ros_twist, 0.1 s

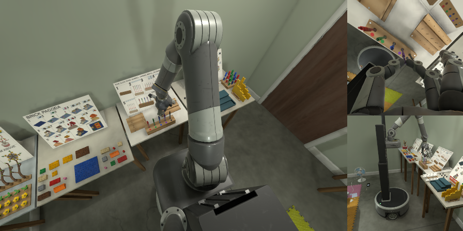R 537 14 979, 11 -3 -99, 67 -74 10, 1, tips 0 -13 176, 30 95 176, 0 11 178, -30 94 176. Base. Head -20 58. Camera 5 133 1781, 50 -18 -85, -34 -94 0

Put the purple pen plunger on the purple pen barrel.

twist: {linear: {x: 0.001, y: 0.001, z: -0.042}, angular: {x: 0.00, y: 0.00, z: 0.00}}
gripper: {position: 0.000}
thumb: {thumb_x: 0.000, thumb_y: 0.000, thumb_z: 0.000}
index: {index_x: 0.000, index_y: 0.000, index_z: 0.000}
middle: {middle_x: 0.000, middle_y: 0.000, middle_z: 0.000}
ring: {ring_x: 0.000, ring_y: 0.000, ring_z: 0.000}
cmd_vel: {linear: {x: 0.000, y: 0.000}, angular: {z: 0.00}}
head: {pan: 0.00, tilt: 0.00}
